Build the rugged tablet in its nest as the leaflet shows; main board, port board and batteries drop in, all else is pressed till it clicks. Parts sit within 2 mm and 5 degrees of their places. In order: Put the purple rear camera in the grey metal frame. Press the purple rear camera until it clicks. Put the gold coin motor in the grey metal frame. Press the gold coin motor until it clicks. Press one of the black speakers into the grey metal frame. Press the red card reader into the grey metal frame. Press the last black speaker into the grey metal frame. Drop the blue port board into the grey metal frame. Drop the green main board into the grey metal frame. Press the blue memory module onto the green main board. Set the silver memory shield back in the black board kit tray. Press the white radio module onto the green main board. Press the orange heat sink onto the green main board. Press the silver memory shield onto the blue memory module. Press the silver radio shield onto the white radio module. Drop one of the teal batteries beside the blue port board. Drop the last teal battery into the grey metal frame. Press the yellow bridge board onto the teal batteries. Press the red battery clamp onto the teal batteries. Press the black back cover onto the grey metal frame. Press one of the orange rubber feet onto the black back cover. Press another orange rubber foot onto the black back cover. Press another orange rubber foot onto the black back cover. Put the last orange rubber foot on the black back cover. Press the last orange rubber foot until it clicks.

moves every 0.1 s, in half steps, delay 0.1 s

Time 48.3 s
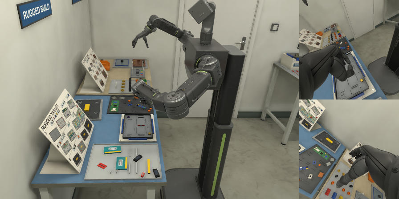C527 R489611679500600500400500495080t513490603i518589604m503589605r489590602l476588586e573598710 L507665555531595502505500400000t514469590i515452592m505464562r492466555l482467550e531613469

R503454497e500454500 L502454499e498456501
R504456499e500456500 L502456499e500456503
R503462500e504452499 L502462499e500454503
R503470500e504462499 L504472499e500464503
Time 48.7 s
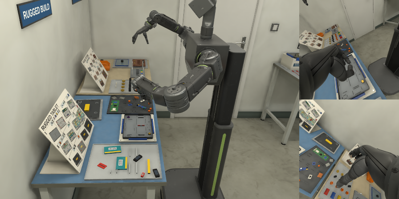C527 R489604679500600500400500495080t513490603i518589604m503589605r489590602l476588586e574592710 L507658555531595502505500400000t514469590i515452592m505464562r492466555l482467550e531606469

L504484499
hold
L502496499
hold
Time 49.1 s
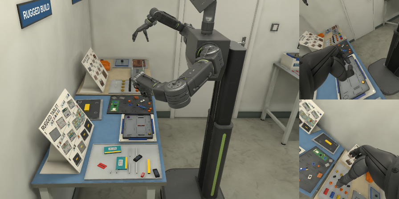C527 R489602679500600500400500495080t513490603i518589604m503589605r489590602l476588586e574589710 L507655555531595502505500400000t514469590i515452592m505464562r492466555l482467550e531603469

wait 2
L502502493500496500500t500502500i500498500
R503498497 L500508487500488500500t500508501i499492500
L499516477500476497500t499513501i498487500
L497524469500466497500t499516501i498483499
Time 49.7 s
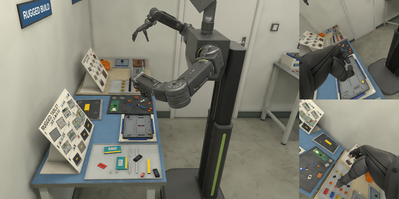C527 R489602679500600500400500495080t513490603i518589604m503589605r489590602l476588586e574589710 L507656554531595502508500400005t514473591i515448592m505464563r492466555l482467550e533603468

L495534457502452496500t499517502i498482502
L492542447502440496500t499515506i499485506
L492550441503430495500t499511505
L491554437503426495500
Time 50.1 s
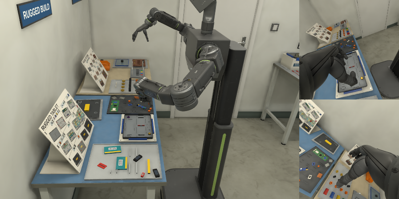C527 R489602679500600500400500495080t513490603i518589604m503589605r489590602l476588586e574589710 L506661549532594511533500406034t513492595i513427596m505464563r492466555l482467550e542603462

L493554436503424495500
L493552433505424496500
L493552433505424496500
L493554433505424496500
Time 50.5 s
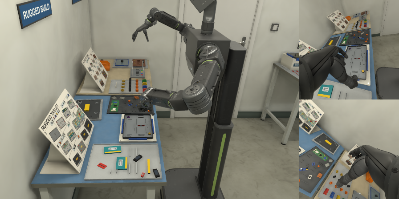C527 R489601679500600500400500495080t513490603i518589604m503589605r489590602l476588586e574589710 L504669539527593525567500426039t512496597i513425598m505464563r492466555l482467550e553603457

L494554434505424496500
L496554436506424498500
L497552437506424498500
L497552437506426500500
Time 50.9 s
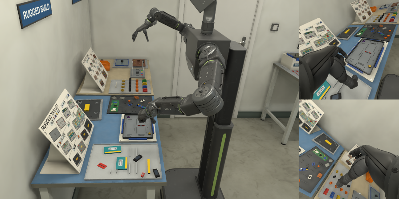C527 R489601679500600500400500495080t513490603i518589604m503589605r489590602l476588586e574589710 L502678530517592536591499459039t512496597i513425598m505464563r492466555l482467550e561603455

L494554437506426500500
L491554437506424500500
L490556438507422502500
L490556438505422503500
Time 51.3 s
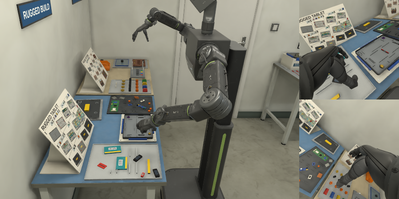C527 R489601679500600500400500495080t513490603i518589604m503589605r489590602l476588586e574589710 L501686520503590543600499496039t512496597i513425598m505464563r492466555l482467550e569608455

L490554438505422503500e534550516
L491552437505422503500e528550518
L491552440504422505500e524554522
L492550441504422505500e522558526
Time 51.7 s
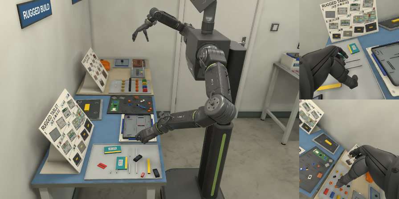C527 R489601679500600500400500495080t513490603i518589604m503589605r489590602l476588586e574588710 L499694511485589544594499535039t512496597i513425598m505464563r492466555l482467550e573615457

L493548445502426506500e519558529
L494544450504434505500
L496538461501446504500
L498530470501458504500
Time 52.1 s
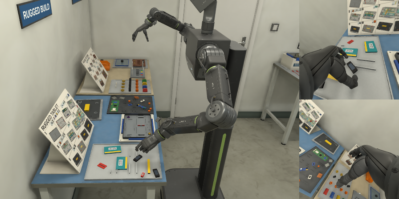C527 R489601679500600500400500495080t513490603i518589604m503589605r489590602l476588586e574588710 L497702503468587537574499567039t512496597i513425598m505464563r492466555l482467550e576623461

L499520480500472503500
L500512487500482500500
L501504492500490500500
hold
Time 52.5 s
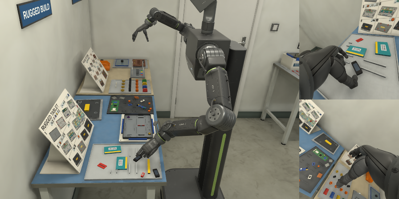C527 R489601679500600500400500495080t513490603i518589604m503589605r489590602l476588586e574588710 L497705500461587532563500577039t512496597i513425598m505464563r492466555l482467550e577627463

L502500499
hold
hold
L494506502
L484512506
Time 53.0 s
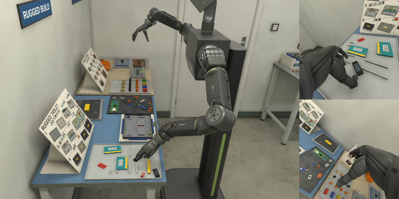C527 R489601679500600500400500495080t513490603i518589604m503589605r489590602l476588586e574588710 L496705499461587531562500578039t512496597i513425598m505464563r492466555l482467550e577627464

L475522511
L472530513
L478534511
L487534506
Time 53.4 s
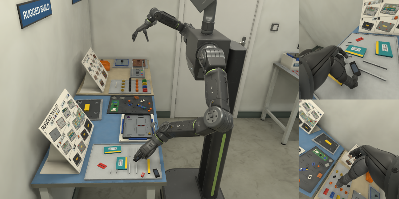C527 R489601679500600500400500495080t513490603i518589604m503589605r489590602l476588586e574588710 L493709501461587531562500578039t512496597i513425598m505464563r492466555l482467550e575632467

L496528501
L500520500
hold
L502506499
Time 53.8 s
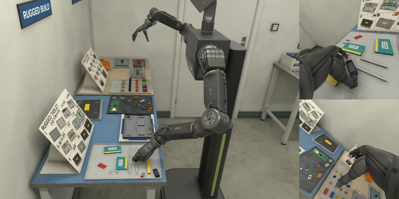C527 R489601679500600500400500495080t513490603i518589604m503589605r489590602l476588586e574588710 L491713501461587531562500578039t512496597i513425598m505464563r492466555l482467550e574635469

hold
hold
hold
L500502500
L498504501t500498497i500502497
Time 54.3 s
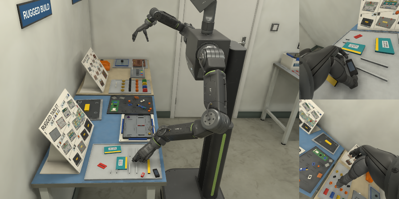C527 R489601679500600500400500495080t513490603i518589604m503589605r489590602l476588586e574588710 L491714501461587531562500578039t512496597i513425598m505464563r492466555l482467550e574635469

Lt500495494i500505494
L500504503
L500504503t500496496i500504496
L498506504t500494498i500504498
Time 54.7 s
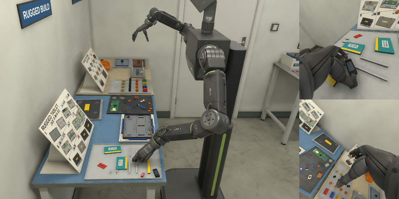C527 R489601679500600500400500495080t513490603i518589604m503589605r489590602l476588586e574588710 L491714502461587531562500578032t513492592i513430592m505464563r492466555l482467550e574636470

L498504501t501495499i501504499
Li500502500
Lt500498500i501504500m500500499l500500499
Lt499496499i500507499m501500497r500500498l500500498
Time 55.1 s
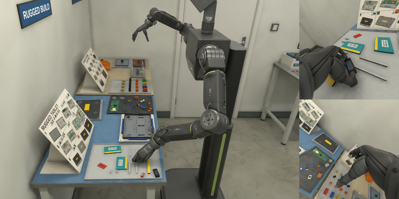C527 R489601679500600500400500495080t513490603i518589604m503589605r489590602l476588586e574588710 L491715502461587531562500578029t514489591i513431591m505464562r492466555l482467550e574636471

Lt499495499
Lm500500497r500500497l501500498
Li501507499m500500497l501500498
Lr500500498
hold
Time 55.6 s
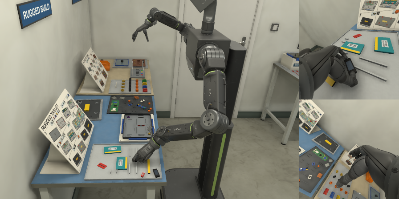C527 R489601679500600500400500495080t513490603i518589604m503589605r489590602l476588586e574588710 L491715502461587531562500578029t513489591i513431591m505464557r492467552l483467547e574636471

L500500500m500500497r500500498l500500498
L500496500
L500492500
L501484502m500500498r500500498l500500498
L503474503500502500500
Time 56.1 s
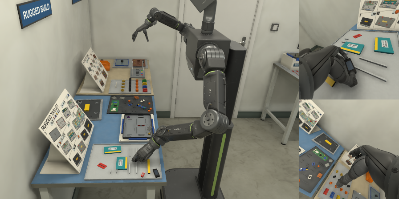C527 R489601679500600500400500495080t513490603i518589604m503589605r489590602l476588586e574588710 L490714502461587531562500578029t512489591i513431592m505463555r492467550l482467545e574636470

L502464509500506500500
L504458523498514501500m500499499r499499499l500499499
L506456542500524500500e493474480
L509464563500536500500e487480485
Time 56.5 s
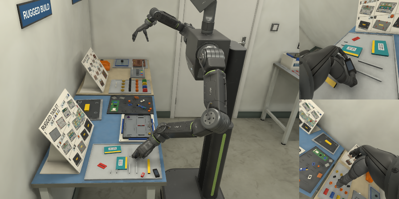C527 R489601679500600500400500495080t513490603i518589604m503589605r489590602l476588586e574588710 L491708505463587533566500575030t513489591i513431592m505463553r492466548l482466543e574633468

L510474580500546500500e484488490
L511488593500554500500r500499499l500499499e482498500
L511494600501556502500e478504505
L511496603501558502500
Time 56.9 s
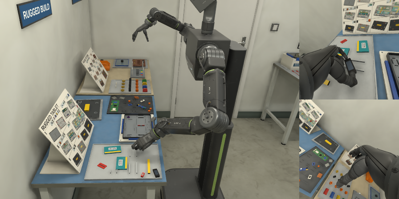C527 R489601679500600500400500495080t513490603i518589604m503589605r489590602l476588586e574588710 L492705518472587541583500556030t513489591i513431592m505463553r491465547l482465543e571632467

L512496605501558502500
L511498606502558499500
L510500604502558499500
L507504596502554499500
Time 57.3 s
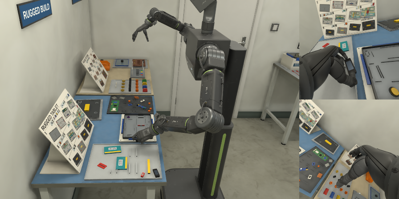C527 R489601679500600500400500495080t513490603i518589604m503589605r489590602l476588586e574588710 L494705535486587547596500529030t513489591i513431592m505463553r491465547l482465542e566633469

L506508584501548502500
L504514564501536502500
L505518546501526502500
L503518526
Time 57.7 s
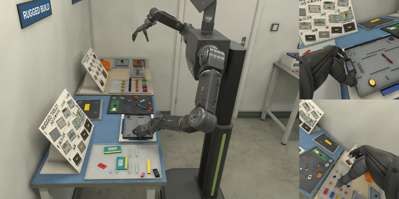C527 R489602679500600500400500495080t513490603i518589604m503589605r489590602l476588586e574588710 L495707546496587550600500507030t513489591i513431592m505463553r491465547l482465542e560635472

L503514513
hold
hold
hold
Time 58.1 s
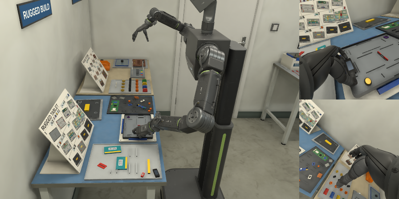C527 R489601679500600500400500495080t513490603i518589604m503589605r489590602l476588586e574588710 L495709548498587550600501504030t513489591i513431592m505463553r491465547l482465542e559637474

hold
L502506499493500504500
L501510502487500506500e494508508
L501516502487500506500e493510511
L501514502e493508511
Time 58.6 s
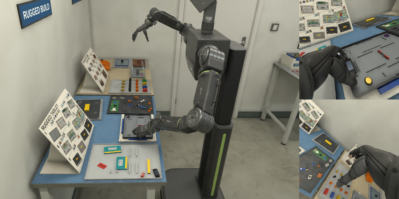C527 R489602679500600500400500495080t513490603i518589604m503589605r489590602l476588586e574589710 L495711548496589546600503504030t513489591i513431592m505463553r491465547l482465542e559638475

L500512500e496506508
Le500504506
R503498497 L502506499
hold
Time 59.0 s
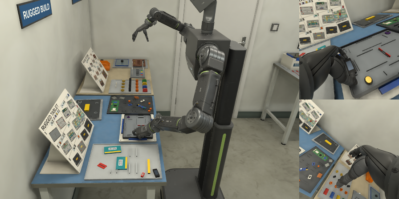C527 R489601679500600500400500495080t513490603i518589604m503589605r489590602l476588586e574588710 L495712548495589544600504504030t513489591i513431592m505463553r491465547l482465542e559638475

hold
hold
L504502502
L505500503
L508502506
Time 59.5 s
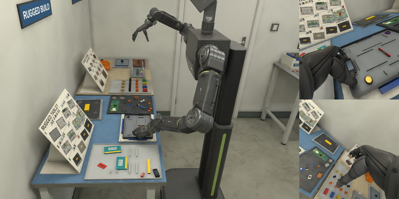C527 R489601679500600500400500495080t513490603i518589604m503589605r489590602l476588586e574588710 L495712548495590544600504504030t513489591i513431592m505463553r491465547l482465542e559638476

L509502508
L511502509
L511502509
L509500508503500497500
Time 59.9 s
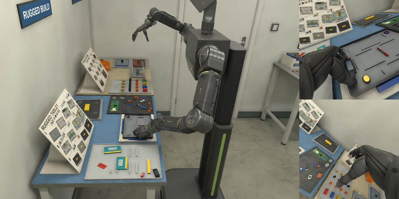C527 R489601679500600500400500495080t513490603i518589604m503589605r489590602l476588586e574588710 L496712549495590544600504504029t513488591i513431592m505463553r491465547l482465542e559639476

L508500506507500496500
L505502503512502495500
L504502499512500495500
L502504496
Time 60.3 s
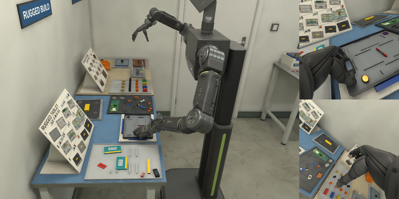C527 R489601679500600500400500495080t513490603i518589604m503589605r489590602l476588586e574588710 L496712550497588548600502504029t512488591i513430592m505463553r491465547l482465542e559639476

L502506496506500498500
L502506496
hold
hold
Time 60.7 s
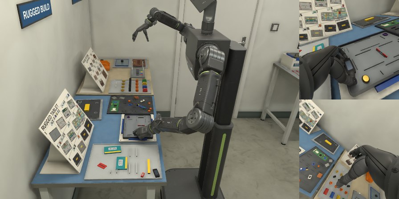C527 R489601679500600500400500495080t513490603i518589604m503589605r489590602l476588586e574588710 L496713549497587550600501504029t513488591i513430592m505463553r491465547l482465542e559638476

hold
L502502499t500497500i500506499r500499500
L503498500t500499500i500502500
Lt500501500i500499501r500501500
L503496500t499501500i500498502r500501500
L502492499t500502500i500497503
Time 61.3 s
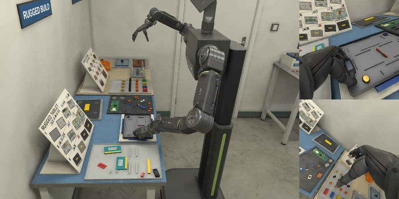C527 R489601679500600500400500495080t513490603i518589604m503589605r489590602l476588586e574588710 L496713549498587550600501504030t513488591i513430592m505463553r492465547l482465542e559638475

L503486497t501497500i500503499m500501509r500501508l501502508
L504472492500496500500t501495500i500505498
L504462481500492500500
L507460455500480500500i500504499l500500502
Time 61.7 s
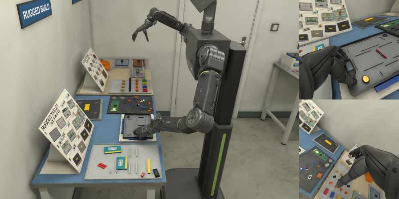C527 R489601679500600500400500495080t513490603i518589604m503589605r489590602l476588586e574588710 L496710549497587550600500505026t513486591i513432592m505464561r492467554l482467549e560637474

L510464428500468500500t500501500i500501500m500500501r500500501
L514474396500454500500t500500499i500503499m500500499r500500499l500500499e557468459
L519484374500446500500t500501500i500502500m500500501r500500501l500501500
L520490363501440502500t500501500r500500501l500501500
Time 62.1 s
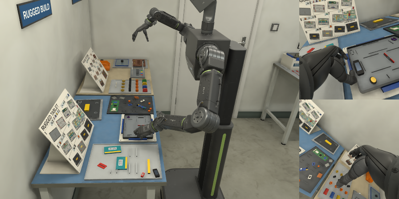C527 R489601679500600500400500495080t513490603i518589604m503589605r489590602l476588586e574588710 L497705538489587549598500521023t513485590i513435591m505464562r492466555l482467550e567632468

L522496361501436502500t500498500i500504500m500500499r500500499l500500499
L522498359500434500500t500501500i500501500m500499500r500499500l500499500e553466473
L522500359498434501500t500497499i500503499m500500499r500500499l500499499e542464475
L522502359498434501500t501500500i500499500m500500501r500500501l500500501
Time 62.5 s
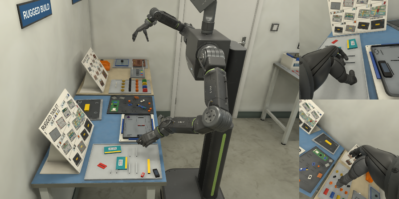C527 R489601679500600500400500495080t513490603i518589604m503589605r489590602l476588586e574588710 L500704517474586543586499552022t513485590i514438591m505463562r492466555l482467549e576627463

L520504360498434501500
L519504358500434500500i500499501
L519502358500436500500
L516502364498440501500
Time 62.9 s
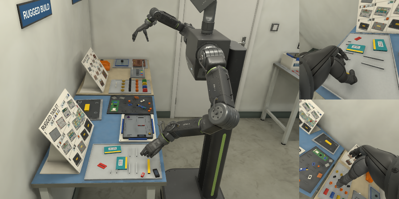C527 R489601679500600500400500495080t513490603i518589604m503589605r489590602l476588586e574588710 L502705495461586532563500578022t514484590i514437591m505463562r492466556l482467550e580622460

L515502378498444501500e504478489
L513506400497454500500
L511508426499464498500
L508510454
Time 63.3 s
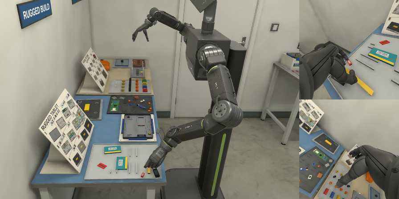C527 R489601679500600500400500495080t513490603i518589604m503589605r489590602l476588586e574588710 L504705477454586520539500592022t514484590i514437592m505463562r492466556l482467550e581619459

L505508475500488500500
L504506489
hold
hold
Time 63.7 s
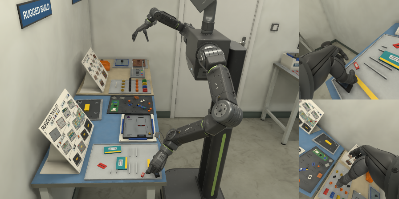C527 R489601679500600500400500495080t513490603i518589604m503589605r489590602l476588586e574588710 L505706472453587517533500595022t514484590i514437592m505463562r492466556l482467550e581619459

hold
L492506499
L480512498500498500500
L468520496
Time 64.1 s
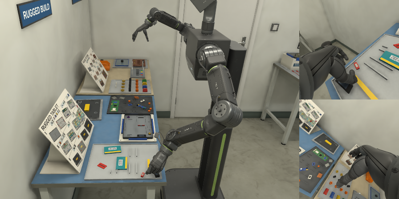C527 R489601679500600500400500495080t513490603i518589604m503589605r489590602l476588586e574588710 L504707472453587517532500595022t514484590i514437592m505463562r492466556l482467550e581620460

L461526494
L469532495
L479532497
L492528499
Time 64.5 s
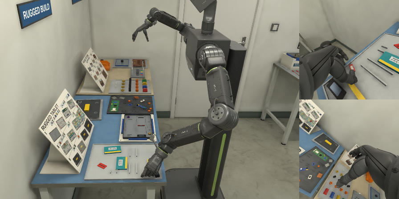C527 R489601679500600500400500495080t513490603i518589604m503589605r489590602l476588586e574588710 L498712471453587516532500595022t514484590i514437592m505463562r492466556l482467550e579626463

L498518501
L503512500
hold
hold
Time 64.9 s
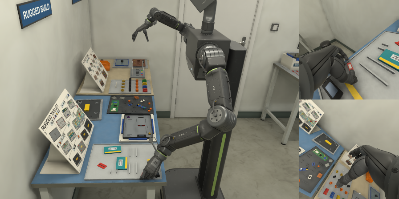C527 R489601679500600500400500495080t513490603i518589604m503589605r489590602l476588586e574588710 L498714471453587516532500595022t514484590i514437592m505463562r492466556l482467550e578628464

hold
hold
L500502503
L500504503t500497500i500503500
L500504503t500495500i500505500
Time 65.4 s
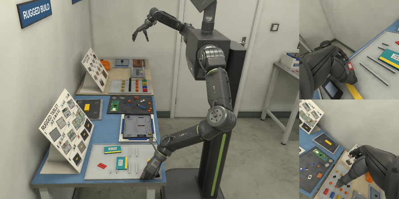C527 R489601679500600500400500495080t513490603i518589604m503589605r489590602l476588586e574588710 L498715472453587516532500595021t514484590i514438592m505463562r492466556l482467550e578629465

Li500505500
Li501505500
Lt500498500i501505500
Li501505500
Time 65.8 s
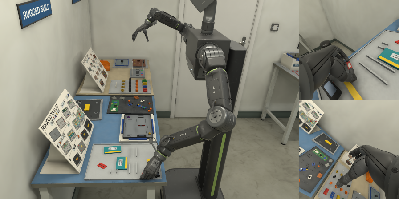C527 R489601679500600500400500495080t513490603i518589604m503589605r489590602l476588586e574588710 L498715472453587516532500595013t514479590i515444592m505463562r492466556l482467550e578629465

Lt500498500i500505500
Lt500500499i500502499
Lt500497499i500503498m500500498r500500498l501500498
Lm500500497
